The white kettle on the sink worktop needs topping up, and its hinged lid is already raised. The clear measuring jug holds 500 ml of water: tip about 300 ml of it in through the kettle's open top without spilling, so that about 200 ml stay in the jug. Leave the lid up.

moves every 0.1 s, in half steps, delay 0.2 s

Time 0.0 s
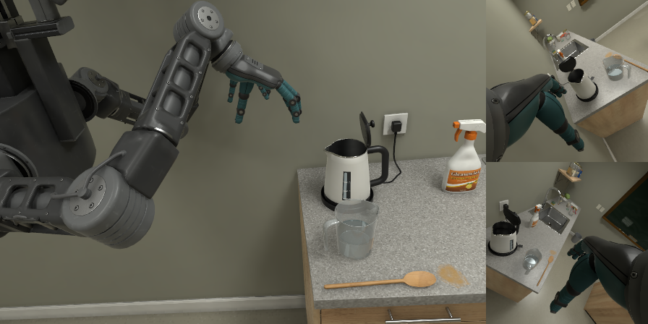C534 R500590424500600500600500496096t515488623i521606624m504606625r487607622e441584351 L488623525500600500400500504096t515512623i521394624m504394625r487393622e416649545

hold
Rt500499499i500502499
Rt500492497i500509496m500505498r500503499
Rt498485492i500517490m500512493r500509495
Rt500480487i500522484m500520486r500516490
Rt500484487m500515488r500517488
Rt500490490i500510490m500510491r500511491
Rt500495495m500506495r500507493
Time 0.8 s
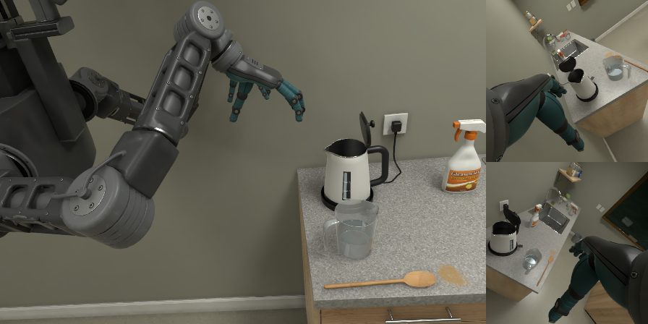C534 R500590424500600500600500496096t514471614i521623615m504621616r487619615e441584351 L488623524500600500400500504096t515512623i521394624m504394625r487393622e416649545

Rt501498498i500502498r500506495
Rt501501501i500498501m500501500r500502499
R502506492503502498500t500508507i500488509m500489509r500491508 L500496490499502496500e496498505
R504514478509506496500t500510508i500497502m500499500r500494505 L501488477498506490500e493496515
R505526458517512493500t500511507i500494504m500497501r500495504 L499480460495510482500e487494524
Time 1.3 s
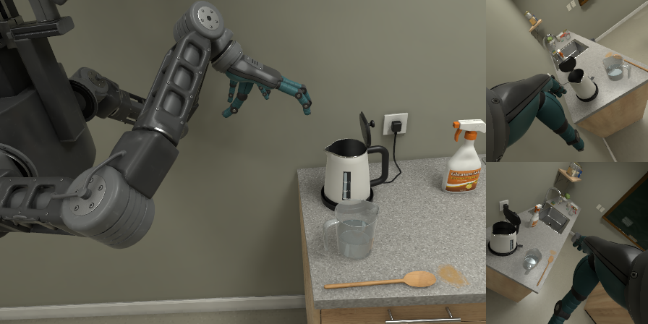C534 R500590424500600500600500496096t515464607i521628608m504629609r487629606e440584350 L488623524500600500400500504096t515512623i521394624m504394625r487393622e416648545

R506538442525516490500t500501501i500496503m500495504r500496503 L500470444492512474500e482492527
R509546433531518488500i500497503m500497504 L500468434489516471500e479492526
R510550430531518488500t500498499i500497503m500496504 L502468433488516469500e487504509
R510550430531518488500t500501501i500498502m500497502 L500468437488516469500
R508554434531516488500t500503502 L500466437490516468500
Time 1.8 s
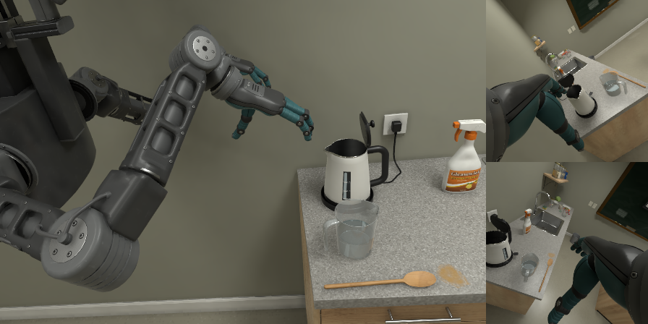C534 R503600409511597522598493481096t515472614i521620615m504621616r487619614e431597333 L490616508523597492404524516096t515512623i521394624m504394625r487393622e413647550

R510554427532516487500t500509505i500494503m500496502 L503468430490516468500
R509558428534514489500t501520507i500488504m500493502 L501468431490518468500
R507562429534514489500t500500499i500501500m500501500 L500468434490518468500
R509564428532514487500t500494497i500505498 L502468433488516469500
R510566427532512487500m500504499 L504470432488516469500
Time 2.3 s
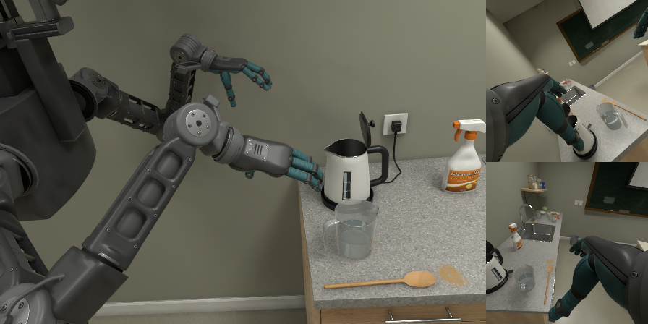C534 R506615391526585547593491465096t516486620i521611620m504615619r487619614e411609315 L491606490547585478419552526096t515512623i521394624m504394625r487393622e412653544

R511572429534510489500 L505470433490516468500
R511576429535510488500 L503470434490516468500
R511580429534508486500 L502468433490516468500
R511574439529506489500 L501472441491514472500
R510558454523504491500 L502480454492512479500
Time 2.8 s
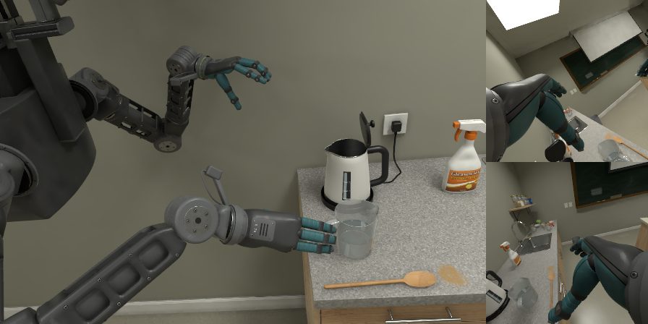C534 R509634373540563567588493454096t515476616i521618617m504618618r487619614e390613306 L492597472565566462441575531096t515512623i521394624m504394625r487393622e411658535

R506536474515504494500 L503488473495508486500
R502516489 L502496489
R501502497
hold
hold
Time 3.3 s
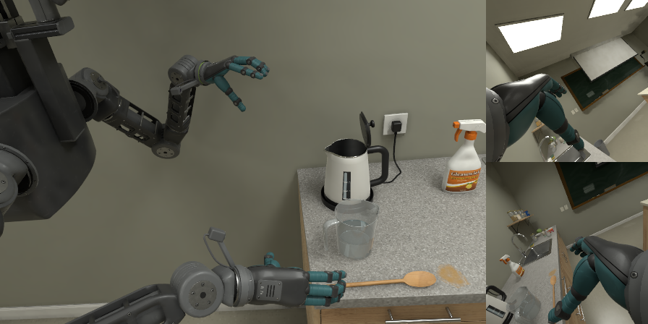C534 R511642366544553573587495451096t515476616i521618617m504618618r487619614e386615305 L493593465569557456452582531096t515512623i521394624m504394625r487393622e411659532

B502500505
B506500516
B511500532
B516500547
B521499560
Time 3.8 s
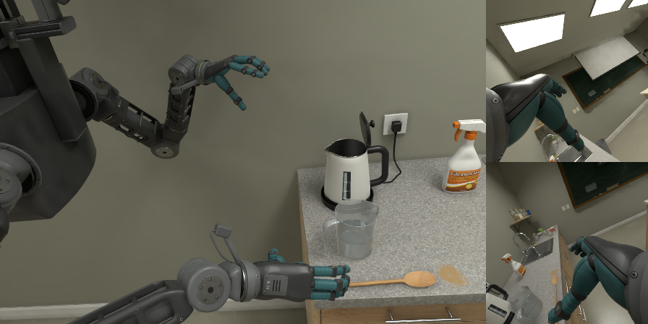C534 R518642376539553575590495457096t515476616i521618617m504618618r487619614e395615306 L494594473572557461450582528096t515512623i521394624m504394625r487393622e409660534

B524498567
B525497571
B525495570
B522494565
B519495556
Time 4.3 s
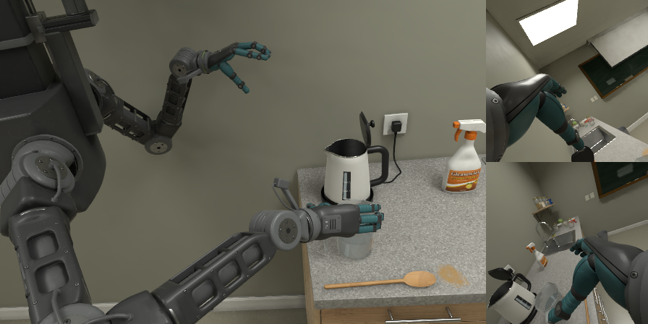C534 R541642413521553582597495478096t515476616i521618617m504618618r487619614e439615318 L496593502579557478445582516096t515512623i521394624m504394625r487393622e398659543

B514495544
B509496530
B504499513
hold
hold
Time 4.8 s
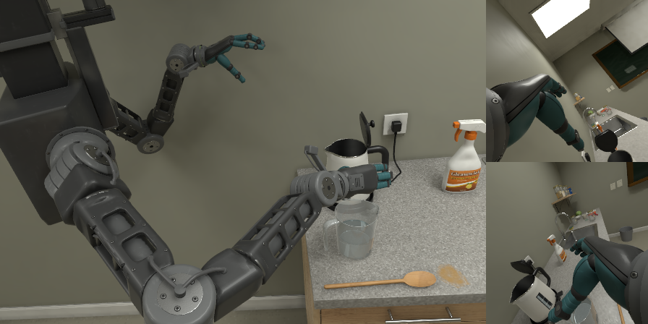C534 R551642437509553584600495492096t515476616i521618617m504618618r487619614e464615329 L493593518581557489443582508096t515512623i521394624m504394625r487393622e391659545

hold
hold
hold
hold
R508518490507500500500
